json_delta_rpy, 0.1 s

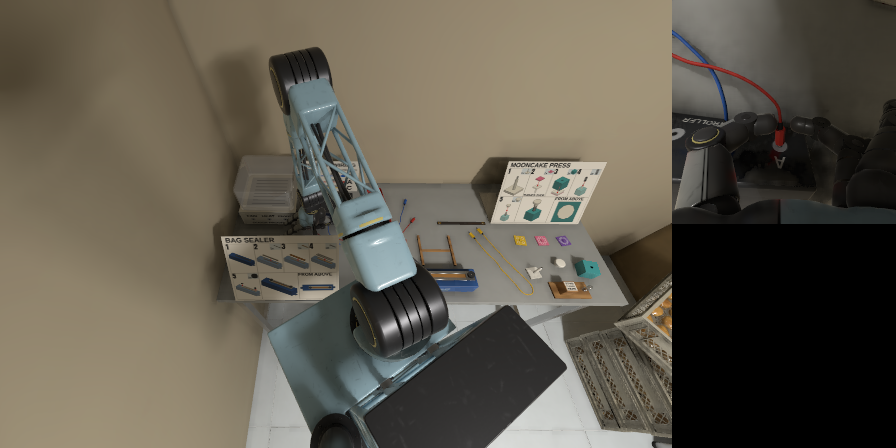R 615 -87 37, 11 -2 -99, 41 91 2, 15, tips 0 -21 158, 30 124 157, 0 18 160, -30 122 159. Base. Head -32 57. Camera 0 167 1094, 46 -28 -84, -52 -85 0

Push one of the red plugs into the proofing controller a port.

{"arm": {"position": {"x": 0.0, "y": 0.5, "z": -0.3}}}
